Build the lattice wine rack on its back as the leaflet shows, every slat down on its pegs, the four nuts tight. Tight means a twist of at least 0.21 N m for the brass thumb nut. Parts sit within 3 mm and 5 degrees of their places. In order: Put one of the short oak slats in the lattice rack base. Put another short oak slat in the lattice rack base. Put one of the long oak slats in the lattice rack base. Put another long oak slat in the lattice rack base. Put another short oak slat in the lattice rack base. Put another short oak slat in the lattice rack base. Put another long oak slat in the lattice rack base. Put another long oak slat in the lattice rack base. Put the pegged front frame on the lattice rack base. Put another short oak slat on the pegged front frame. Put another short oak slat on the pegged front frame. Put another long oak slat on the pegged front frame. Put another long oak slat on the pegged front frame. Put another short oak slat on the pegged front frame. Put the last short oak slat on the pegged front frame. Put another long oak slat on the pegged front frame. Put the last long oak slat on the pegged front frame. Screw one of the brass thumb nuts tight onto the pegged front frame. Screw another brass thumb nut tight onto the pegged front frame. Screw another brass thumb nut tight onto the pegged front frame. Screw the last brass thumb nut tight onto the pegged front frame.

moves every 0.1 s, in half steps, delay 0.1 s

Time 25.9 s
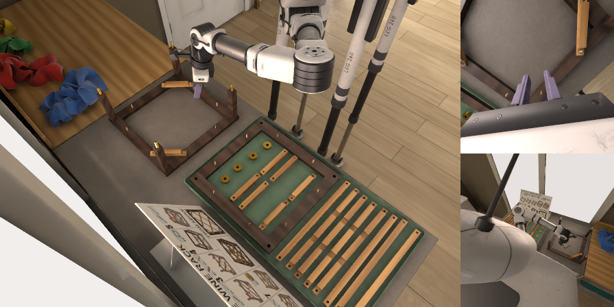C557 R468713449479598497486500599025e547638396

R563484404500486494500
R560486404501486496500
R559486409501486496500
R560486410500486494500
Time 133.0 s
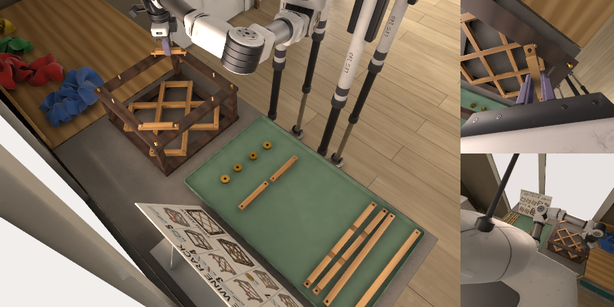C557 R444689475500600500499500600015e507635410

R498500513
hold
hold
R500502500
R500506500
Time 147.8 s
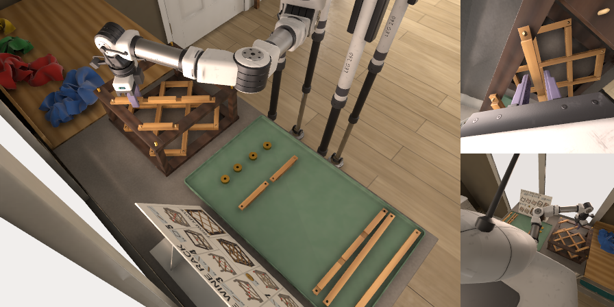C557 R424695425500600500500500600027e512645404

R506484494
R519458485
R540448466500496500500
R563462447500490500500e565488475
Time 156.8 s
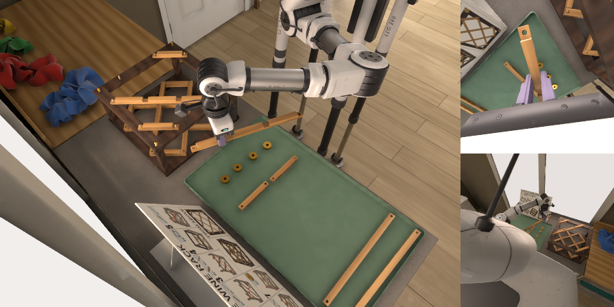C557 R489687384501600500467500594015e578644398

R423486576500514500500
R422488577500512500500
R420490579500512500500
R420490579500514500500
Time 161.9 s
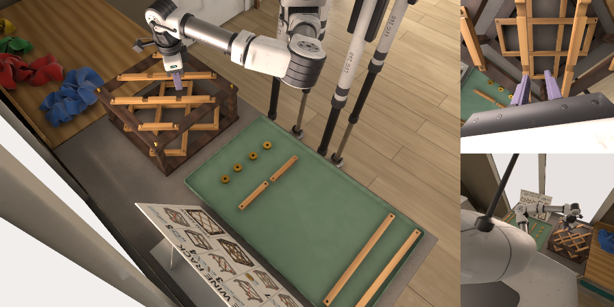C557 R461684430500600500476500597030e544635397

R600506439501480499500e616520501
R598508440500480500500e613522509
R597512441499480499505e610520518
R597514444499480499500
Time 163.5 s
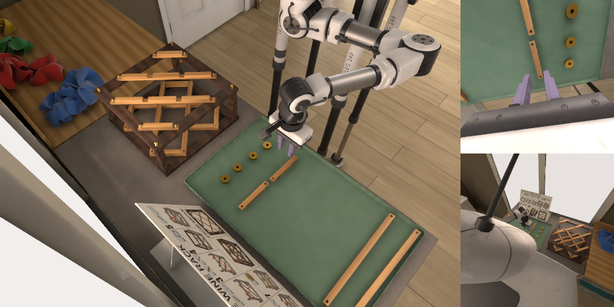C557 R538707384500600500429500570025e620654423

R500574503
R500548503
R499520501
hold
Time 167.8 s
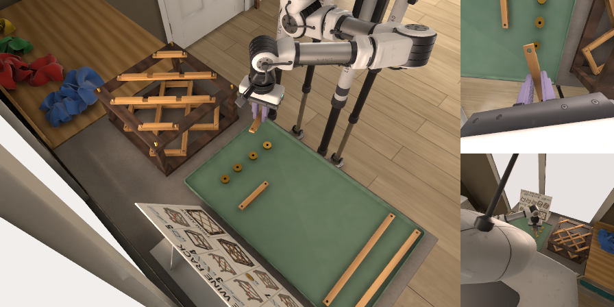C557 R517691406500600499409500540015e607638415

R430470566500472500500e428472464
R429472567501472501500e423490458
R429478570501472501500e414494458
R430486572500472500500e407496460
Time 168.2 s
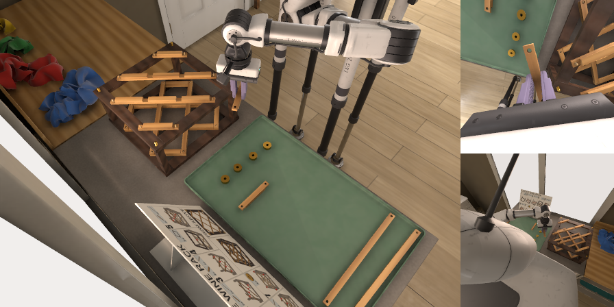C557 R502684421500600500402500520015e592630408

R433502569500474500500e404512460
R442518560501478501500e413510471
R461532541501488501500e444506483
R483536520
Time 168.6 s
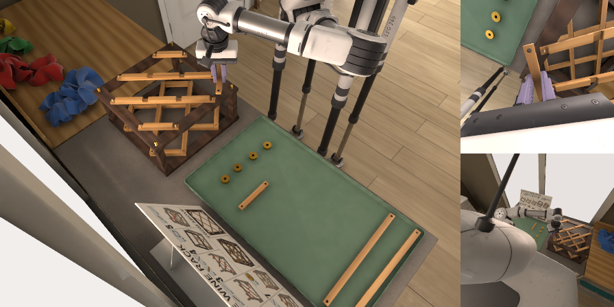C557 R488684436500600500400500501015e571631400

R494524506
hold
hold
hold
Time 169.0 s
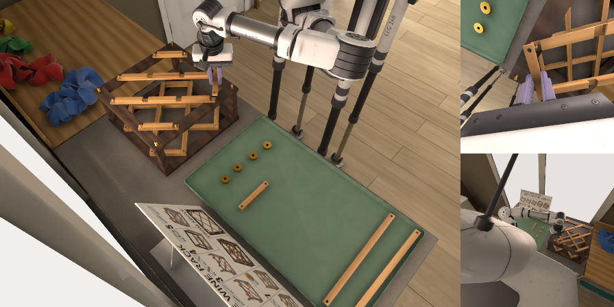C557 R486689438500600500400500500015e567632399

R493504501
R484506501
hold
hold
hold
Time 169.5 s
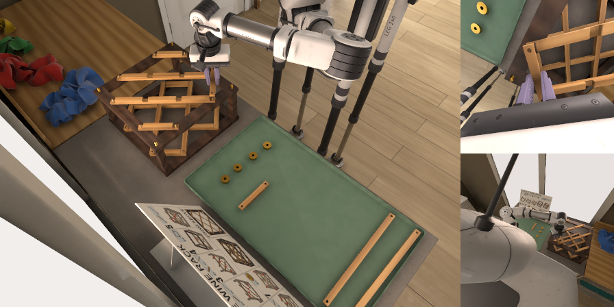C557 R484690438500600500400500500015e565631399

R500500500
hold
R500506500
R503512500
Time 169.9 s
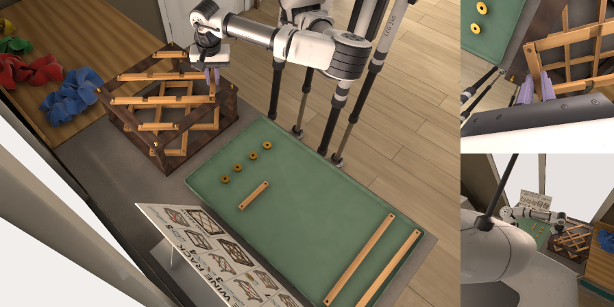C557 R484690438500600500400500500015e565631399

R503516500
R500516497
R499510499
R501504501
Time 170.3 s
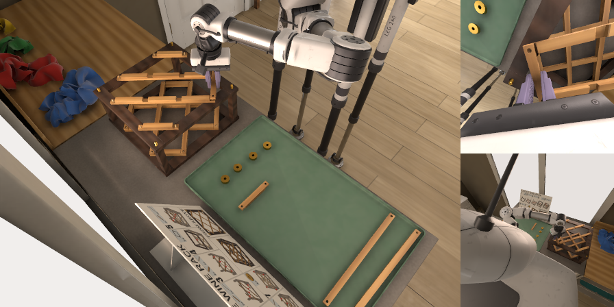C557 R484693438500600500400500500015e565633398

R501504504
R500504506
R499504504
R496504501
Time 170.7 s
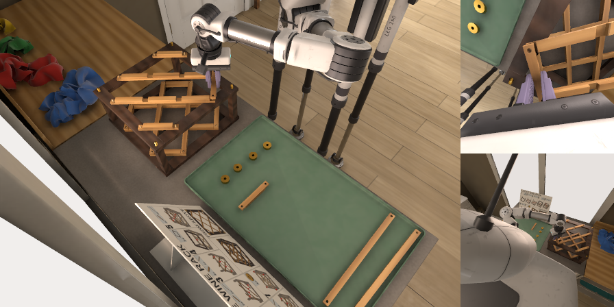C557 R484693439500600500400500500015e565632398

R496508499
R499512499
R501512499
hold
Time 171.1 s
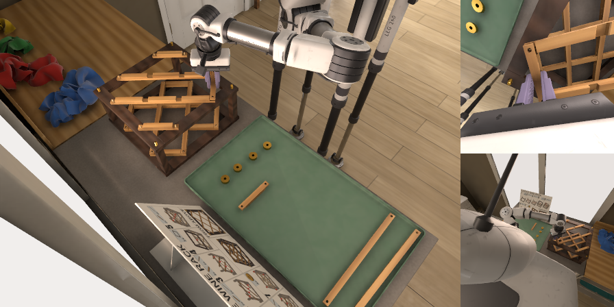C557 R484694439499600501400499500015e565633398

hold
R500496497499498499500
R500484497
R503474500
R503472503
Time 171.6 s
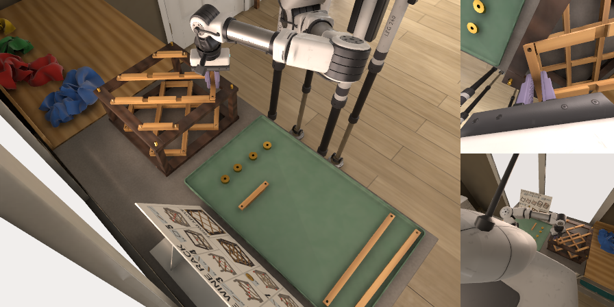C557 R484692438500600500400500500015e565632398

R501482501
hold
hold
hold
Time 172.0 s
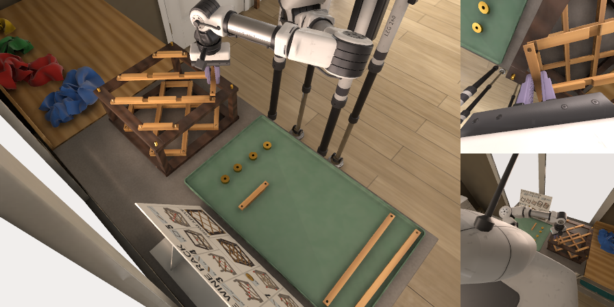C557 R484688439500600500400500499015e566630399

hold
R499500499
hold
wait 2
R497502500493500499500e489502497
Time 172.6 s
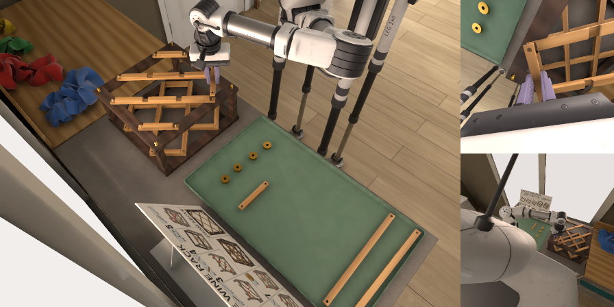C557 R484688438500600500400500499015e565630399

R496504499489500500500e480504497
R494504500492500500500
hold
hold
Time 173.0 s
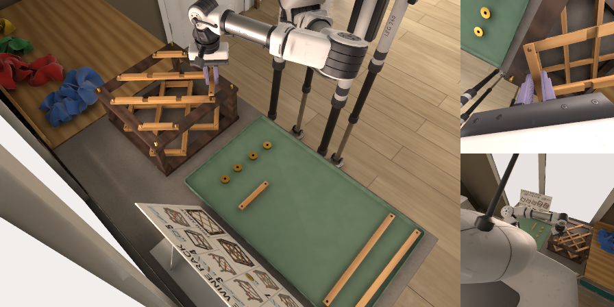C557 R483689438500600495400500500015e563631399

hold
hold
R504512501
R507522501
R506520500
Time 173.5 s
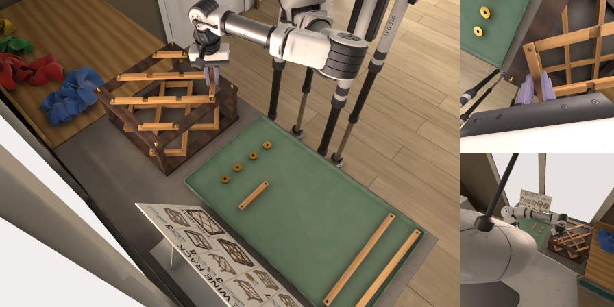C557 R484691438500600495400500500015e563631399

R501512499
R500506500
R501504501
R500506503
R499506504
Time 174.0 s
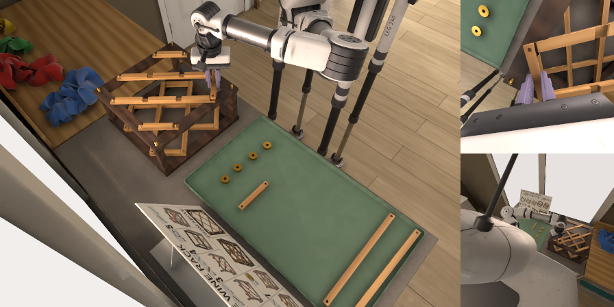C557 R484693438500600494400500499015e563632398

hold
R497506503
R499510501
R500514500
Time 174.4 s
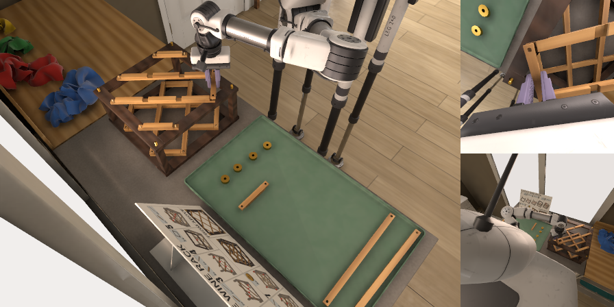C557 R484693439500600494400500499015e563632398

R500516500
hold
hold
R500504500
R500492500
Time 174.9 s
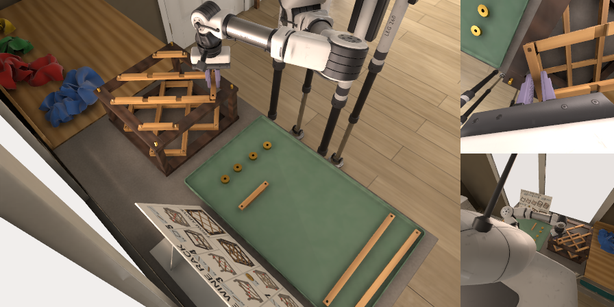C557 R484693439500600494400500499015e563632398

R499480501
R499472501
R500482500e499498501
Re499504499
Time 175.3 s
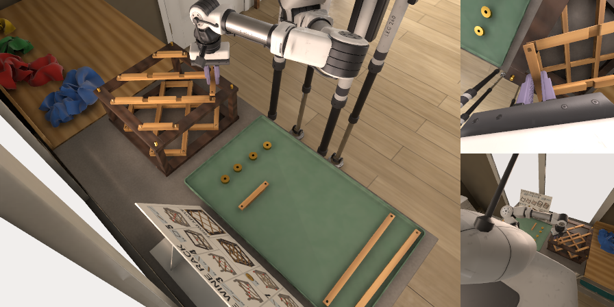C557 R484689439500600494400500499015e563630399

hold
hold
R500514500
R499526499
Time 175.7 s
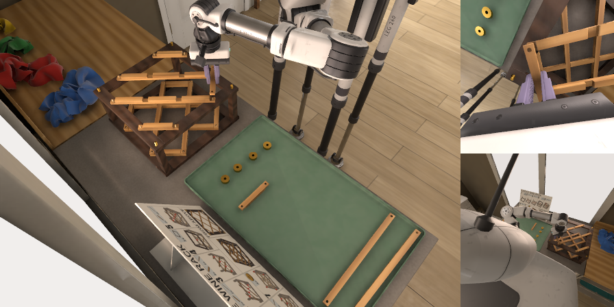C557 R484689439500600494400500499015e563631399

R499524499
R500514497
R503506500
R503504503
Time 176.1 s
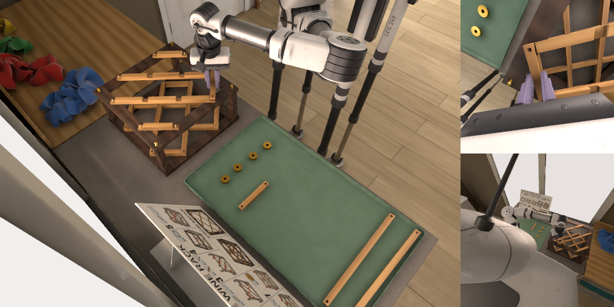C557 R484693438500600495400500499015e563632398

R501504504
R499502504
R499502501
R497502497
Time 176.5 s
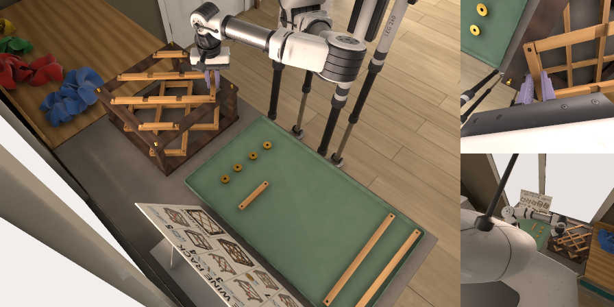C557 R483694439500600494400500499015e562632398

R500506497
R501508499
hold
hold
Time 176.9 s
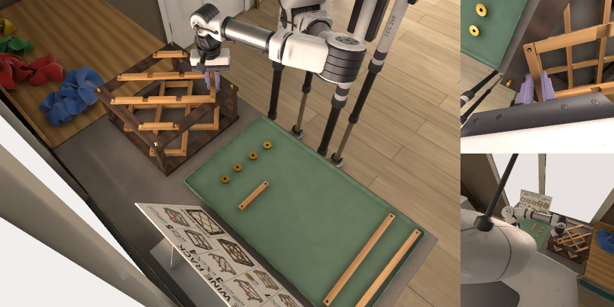C557 R483695439500600495400500499015e562633398

R500504500500500500515
R500504500500500500512
hold
hold
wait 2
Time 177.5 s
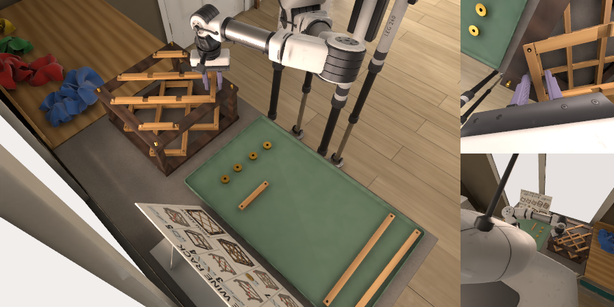C557 R483695439500600495400500499027e562633398

R504482493500502500500
R510454482500504500500
R519446456500510500500
R529464427501520499500e564526502
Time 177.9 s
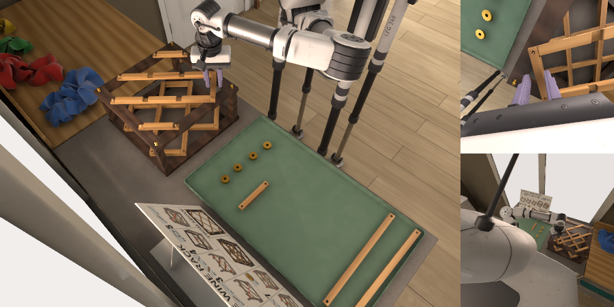C557 R485689436500600494400500502027e565632399

R536486406503526500500
R540500399503528500500
R542510400501528499503
R542518403501528499500
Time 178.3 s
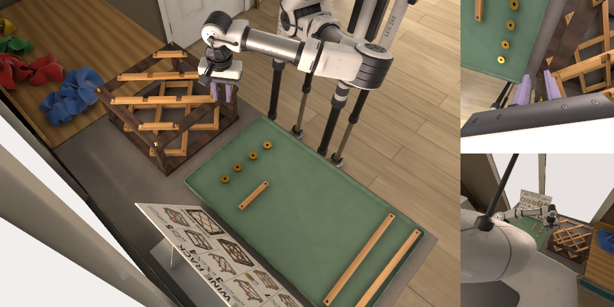C557 R493686415499600497402500521027e579639400

R540526404500528500500e552522516
R539530406500528500495e544506519
R539530406500528500500
R540532407500528500500
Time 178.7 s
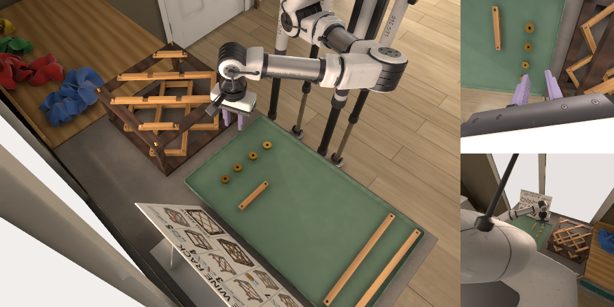C557 R502692394499600498409500541030e590645402

R539536406500528497500
R539542406500526497500
R535550410500526500500
R530560417500528500500
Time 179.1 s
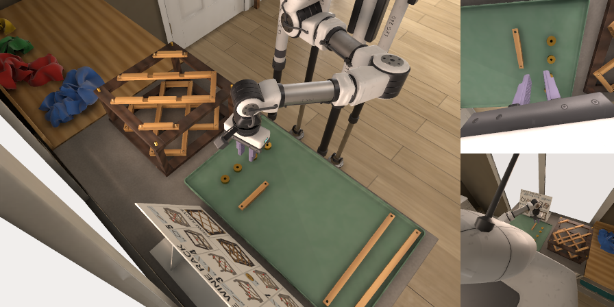C557 R510700374500600500419500559025e595652403

R525570434500524500500
R516582456500514500500
R506582477
R501568493
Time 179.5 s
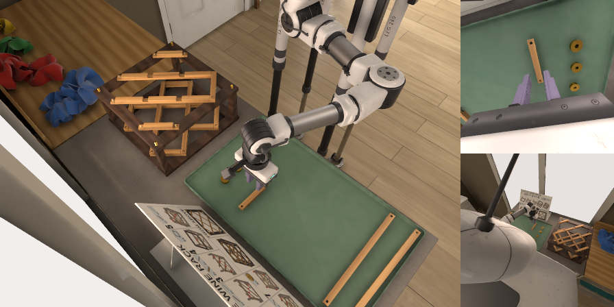C557 R515716361499600501428499570025e595660403

R500544500499500499500
R500518503
hold
hold
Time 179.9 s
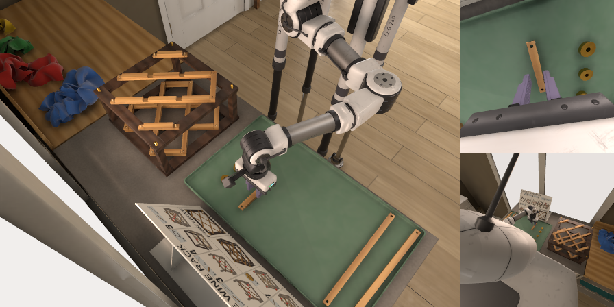C557 R515724361500600500429500570025e595665403

R500500500
R497506500
R494518500
R496528499
R497532497
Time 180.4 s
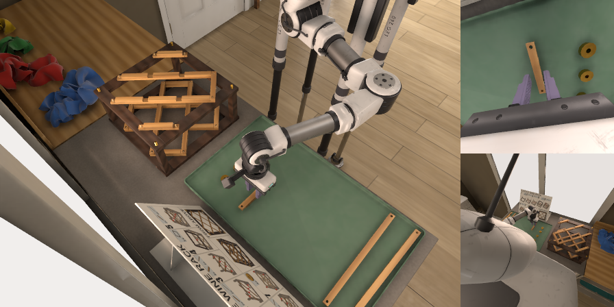C557 R514726361500600500429500570025e595666402

R499528499
R499524501
R499516501
R500506500
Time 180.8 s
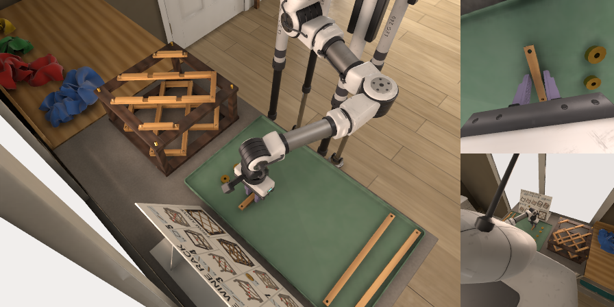C557 R514732361500600500429500570025e594668402

hold
R500500500500500500475
hold
R500500500
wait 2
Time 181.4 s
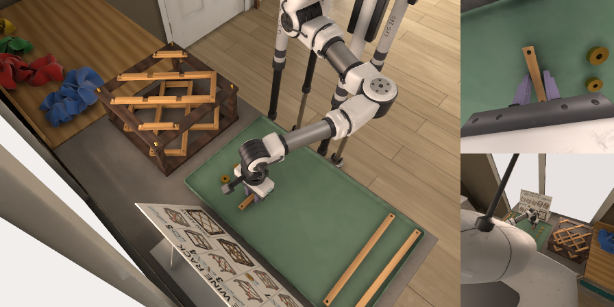C557 R514733361500600500429500570025e594669402

hold
R500498500
R500490500
R500478500
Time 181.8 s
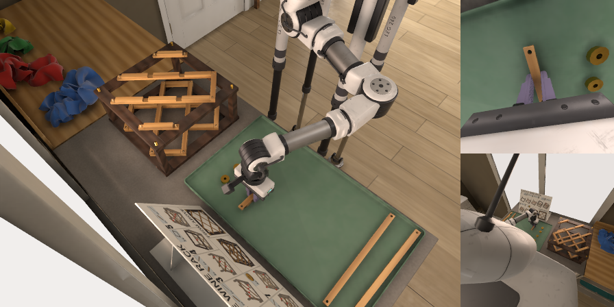C557 R514733361500600500429500570015e594669402

R500460500e504486501
R501444501e504480501
R499440501
R499446501500500500500
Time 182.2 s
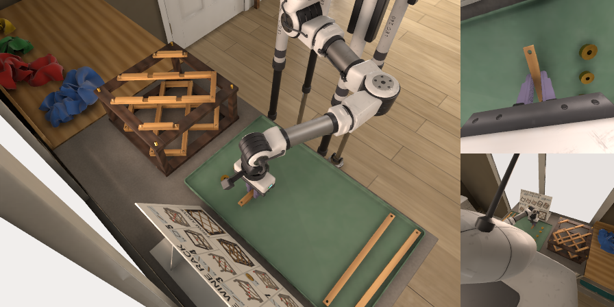C557 R514724361500600500429500570015e594666402

R500460500
R500476500
R499488499
hold
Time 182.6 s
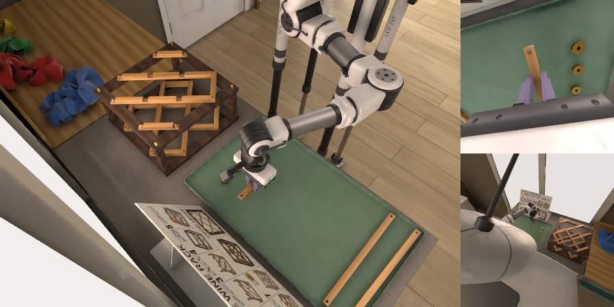C557 R514715361500600500429500570015e594661402

R500500500
hold
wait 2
R500466500
R497430503
